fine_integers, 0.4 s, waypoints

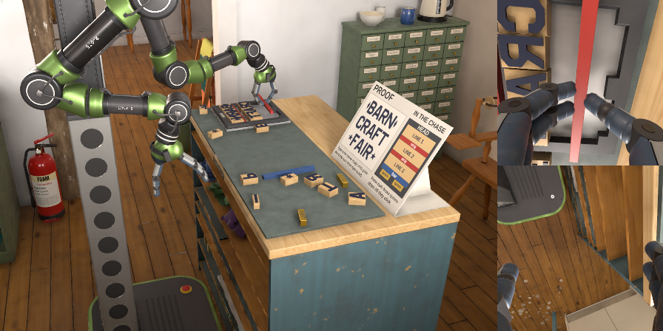R 108 -225 96, 27 -3 -96, 96 -11 27, 126, tips 0 -75 146, 12 74 147, -12 74 147. L 566 394 72, 1 6 -100, 100 2 1, 7, tips 0 12 145, 12 -12 146, -12 -12 146. Base. Camera -92 -1599 876, 25 85 -47, 96 -29 -1
10783,-22548,9595,21859,19437,2673,12610,0,-7487,14558,1152,7369,14672,-1151,7369,14672,56644,39359,7195,-21739,-22151,-699,691,0,1227,14464,1152,-1173,14638,-1151,-1175,14616,0,0,0

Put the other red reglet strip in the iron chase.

10799,-22570,9588,21818,19410,2685,12610,0,-7483,14560,1152,7360,14675,-1152,7360,14675,56757,39710,5806,-21753,-22117,-669,0,0,84,13954,1151,-227,14228,-1151,-219,14224,1,-29,-2
